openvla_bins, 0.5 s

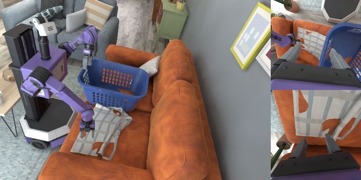R -328 315 1203, -13 85 50, 97 0 25, 60. L -336 -171 1227, -21 90 39, 7 -38 92, 94. Camera 1202, 18 -74 -65

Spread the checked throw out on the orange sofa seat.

93 126 129 127 164 164 162 128 128 128 128 128 128 255
